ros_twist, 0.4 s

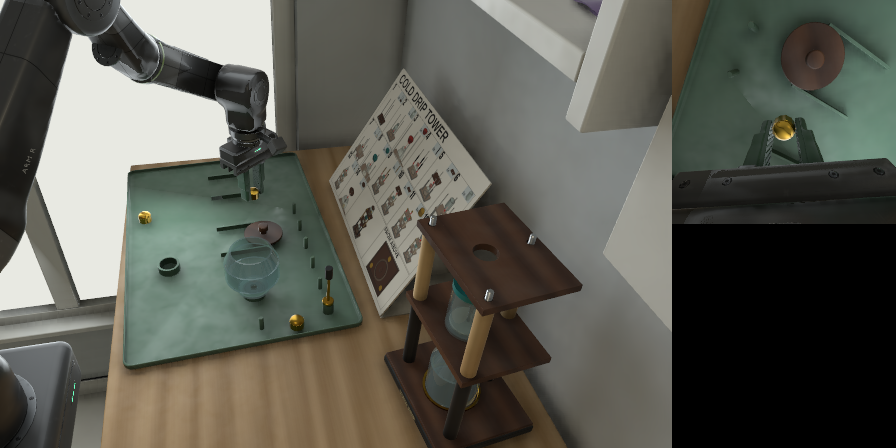R 479 450 64, 0 0 -100, -79 -61 -1, 25. Base. Camera 416 -498 734, 19 76 -62, 97 -22 3

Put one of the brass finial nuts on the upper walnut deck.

twist: {linear: {x: 0.044, y: -0.140, z: 0.192}, angular: {x: 0.10, y: 0.02, z: 0.26}}
gripper: {position: 0.001}
cmd_vel: {linear: {x: 0.000, y: 0.000}, angular: {z: 0.000}}
